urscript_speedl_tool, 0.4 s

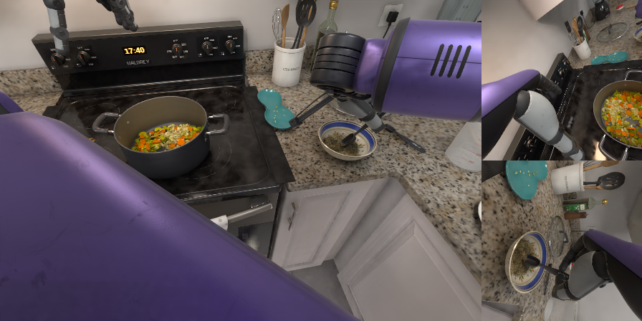R 379 426 557, 71 70 -5, 9 -1 100, 0, tips 29 63 196, 31 99 198, 11 79 109, -17 75 98, -39 73 89. L -379 234 684, 0 100 0, -57 0 -82, 168, tips 26 19 216, 37 -182 218, 7 -183 219, -22 -184 213, -49 -181 180. Camera 546, -1 73 68, 100 1 0

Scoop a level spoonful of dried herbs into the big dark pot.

speedl(in_tool([0.062, 0.002, -0.019, -0.01, 0.65, 0.03]), a=5) # right
rq_move(255) # right
set_thumb([0.000, 0.000, 0.000]) # right
set_index([0.000, 0.000, 0.000]) # right
set_middle([0.000, 0.000, 0.000]) # right
set_ring([0.000, 0.000, 0.000]) # right
set_little([0.000, 0.000, 0.000]) # right
speedl(in_tool([0.000, 0.000, 0.000, 0.00, 0.00, 0.00]), a=5) # left
rq_move(0) # left
set_thumb([0.000, 0.000, 0.000]) # left
set_index([0.000, 0.000, 0.000]) # left
set_middle([0.000, 0.000, 0.000]) # left
set_ring([0.000, 0.000, 0.000]) # left
set_little([0.000, 0.000, 0.000]) # left
